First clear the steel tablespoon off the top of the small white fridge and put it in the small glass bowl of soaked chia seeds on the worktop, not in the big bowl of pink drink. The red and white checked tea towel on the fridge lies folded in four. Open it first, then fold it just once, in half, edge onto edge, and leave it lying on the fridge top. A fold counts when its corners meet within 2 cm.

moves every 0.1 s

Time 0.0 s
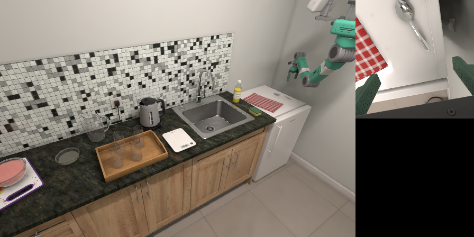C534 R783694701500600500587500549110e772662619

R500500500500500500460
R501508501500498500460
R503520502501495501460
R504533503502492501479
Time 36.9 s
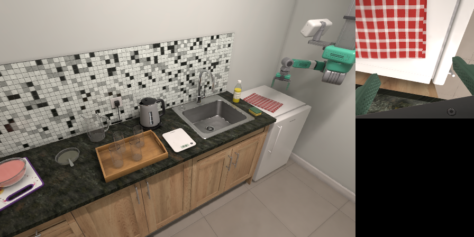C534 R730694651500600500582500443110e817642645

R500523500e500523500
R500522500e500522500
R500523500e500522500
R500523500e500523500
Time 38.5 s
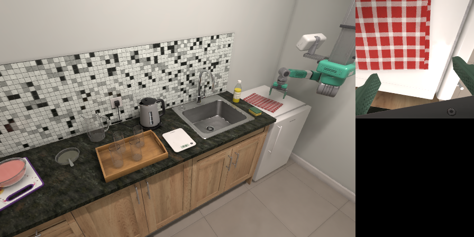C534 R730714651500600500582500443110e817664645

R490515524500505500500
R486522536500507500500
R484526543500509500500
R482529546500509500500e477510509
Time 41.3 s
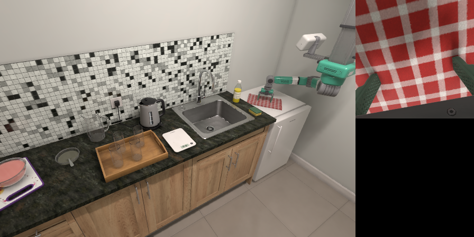C534 R723746687500600500594500465110e801677650

R510503505500479500500
R510503506500479500500
R510503506500479500500
R510504506500480500500
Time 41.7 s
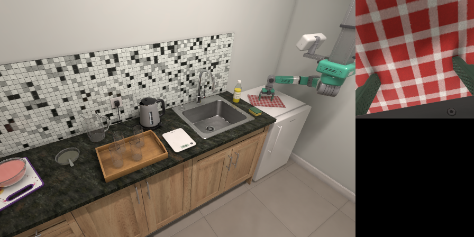C534 R727746689500600500600500492110e803676649

R510503505500480500500
R510503505500479500500
R510504505500479500500
R509503506500480500500
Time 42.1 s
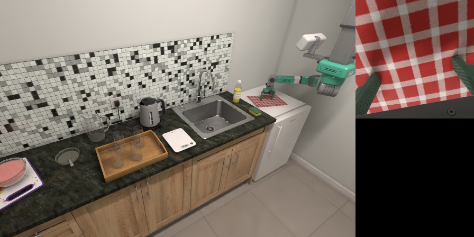C534 R730746692500600500598500520110e804674649

R510503506500480500500
R510503506500479500500
R510503505500479500500
R510503505500479500500
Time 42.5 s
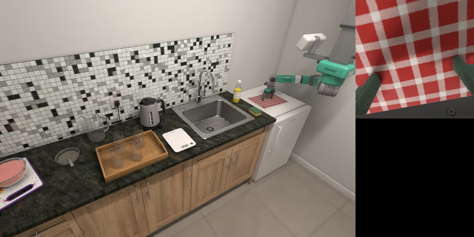C534 R734746694500600500589500546110e806673649

R510503505500479500500
R510504506500480500500
R509503506500480500500
R510503505500480500500
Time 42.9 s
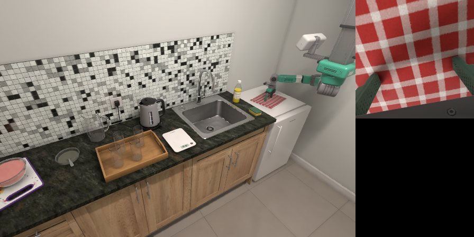C534 R737746697500600500573500569110e807673648

R510503505500479500500
R510503505500479500500
R509503506500480500500
R509503506500480500500
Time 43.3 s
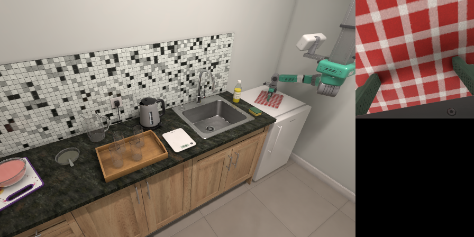C534 R740746699500600500551500586110e809672648

R510503506500479499500
R510503505500479499500
R510503505500480500500
R510503505500480500500
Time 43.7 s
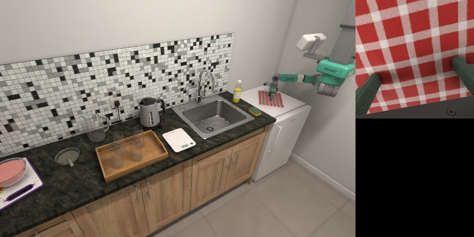C534 R744746701500600500526500597110e810671647

R510504506500479500500
R509504506500479500500
R509503505500480500500
R510503505500480499500
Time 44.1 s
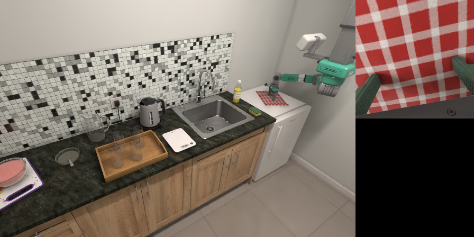C534 R747746703500600500498500600110e811671647

R510503506500479499500
R509504506500479500500
R509504505500480500500
R509503505500480500500
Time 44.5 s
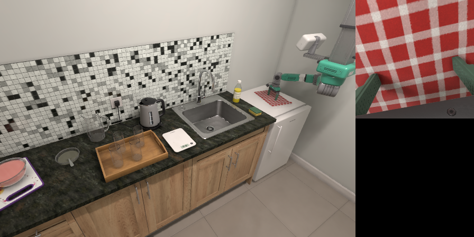C534 R751746706500600500470500595110e812670647

R509503505500480500500
R509503505500481500500
R506503503500487500500
hold
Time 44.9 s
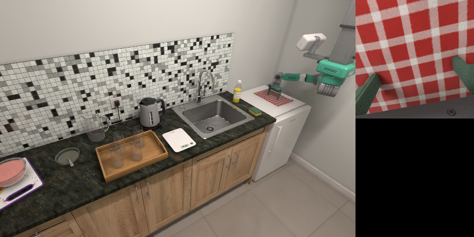C534 R753746708500600500451500587110e812670647

hold
hold
R500488500
R499476503500499500490
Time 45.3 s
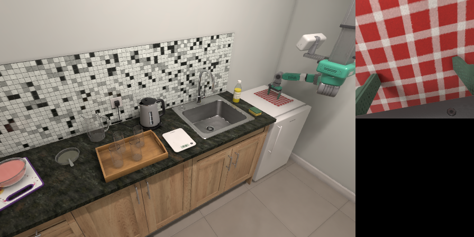C534 R753743707500600500451500587110e813669647

R496467514500499500470
R492467527
R488474539e465485518
R486482546e455487519
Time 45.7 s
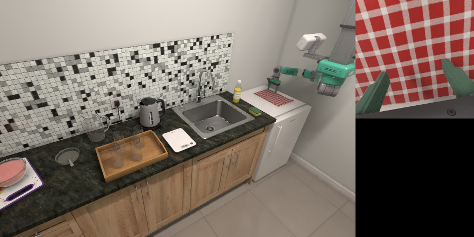C534 R750732719500600499450500587080e806663651

R486489545501500499500
R488491539
R491494530
R494495521
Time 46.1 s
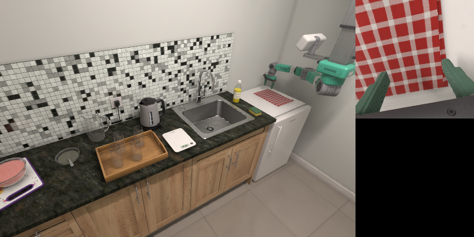C534 R745728734500600500450501587080e786661657

R497498511
hold
R501501501
hold
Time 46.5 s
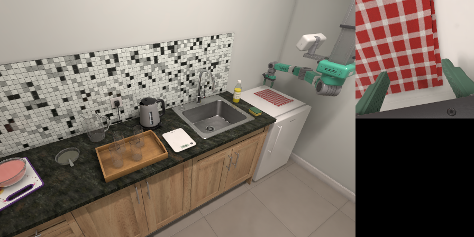C534 R745728736501600500450500587080e782661657

hold
R493510499500500500478
R485521498500500499500
R480528497
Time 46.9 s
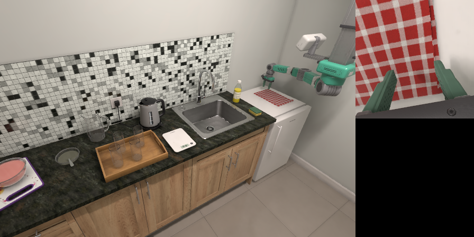C534 R741733735501600500450501587058e779663657

R483527497501500499500
R489525498
R494522499
R496519500
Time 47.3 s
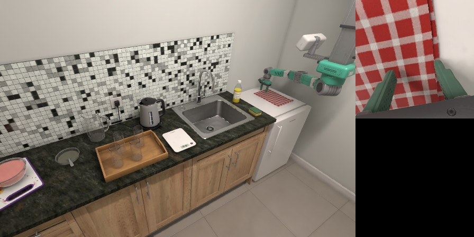C534 R737743734502600501450500587058e773669657

R499516500
R500510500
R500504500
hold
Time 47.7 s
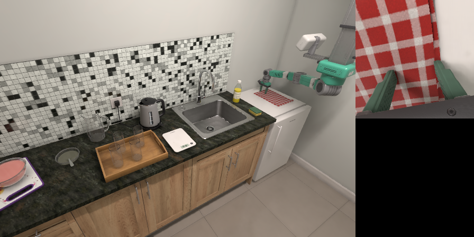C534 R737746735502600501450500587058e771671657

hold
hold
hold
R501503499
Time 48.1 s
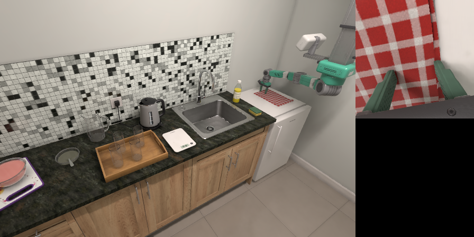C534 R737746735502600501450500587058e772671657

hold
R500503499500500499490
hold
R500503499499500500490
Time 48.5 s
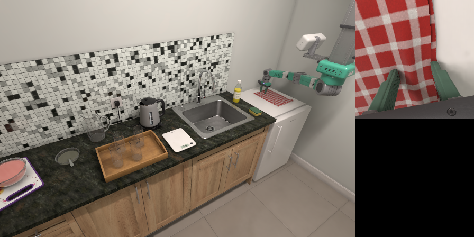C534 R737746735502600502450499587041e772671657

R501503498499500500490
R501504498499500500490
R501504498500500499490
R501503498500500499490
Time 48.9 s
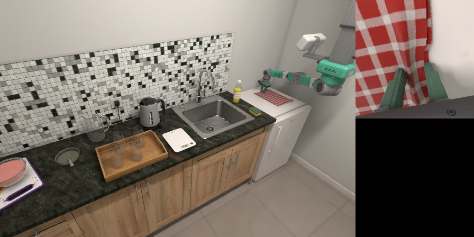C534 R737746735502600502450499587022e771671657

R501503497499500499490
R501504497499500500490
R500504498499500500490
R501504498500500500493
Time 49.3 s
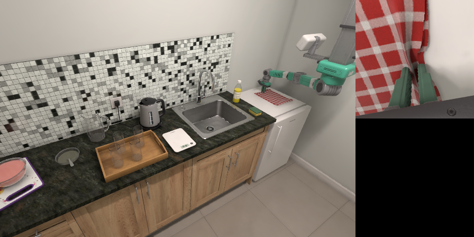C534 R737746735502600501450500587006e771671657

R501503498500500499494
hold
R501504499
hold
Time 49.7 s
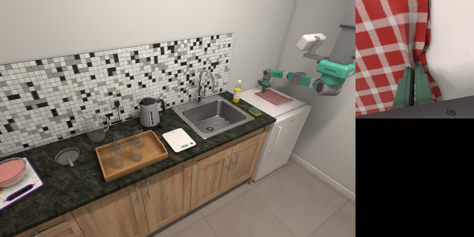C534 R737746735502600502450500587004e771671657

hold
R504489494499500500500
R507476488
R512462484
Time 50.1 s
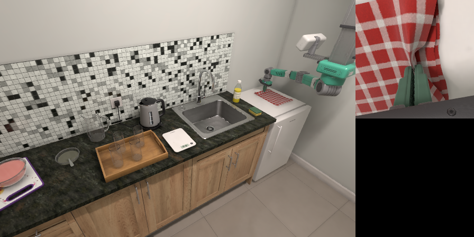C534 R739740732502600501450500587003e777669657

R512455482499500501500
R512450481e540474496
R512449480
R512449480499500501500
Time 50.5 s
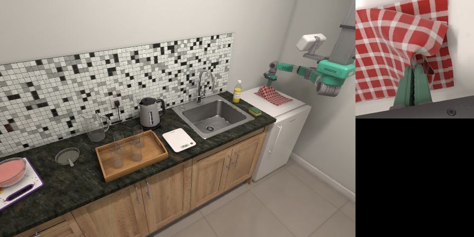C534 R743720724501600501450500587003e794660655

R513451479
R515454475e531478491
R518459469498500500500e533478487
R521467463e539483482
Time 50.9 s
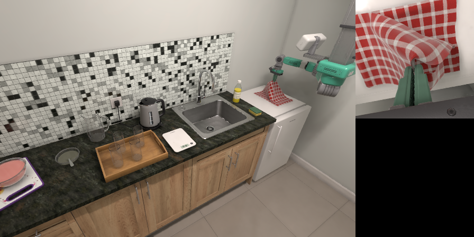C534 R749703714500600500450500587003e806651651

R525475458e540490480
R526481455e543492475
R527488453e543497472
R527488452e540497471
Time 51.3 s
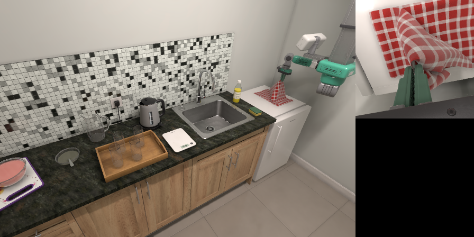C534 R759696696500600500450500587003e823648642

R528491453e538499469
R527493452e535500468
R528496452498500500500e535501465
R528503452497500501500e534505462
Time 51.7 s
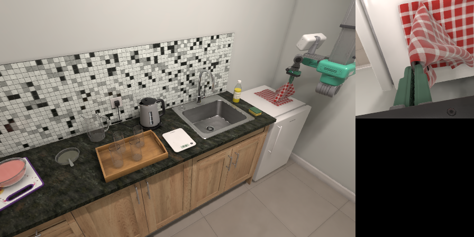C534 R770694677500600500450500587003e838648629

R527509452497500501500e531508461
R526517453496500501500e527514462
R525522455495500500500e525517461
R524527458495500501500e522520460
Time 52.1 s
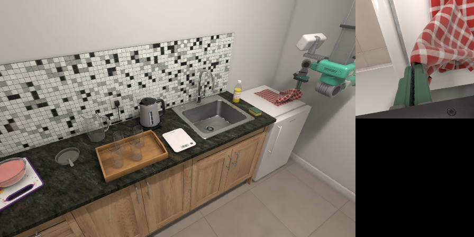C534 R780701659499600495450504587003e849653613

R524529458495500501500e520518458
R523530459495500501500
R522532461495500501500
R520535464496500502500
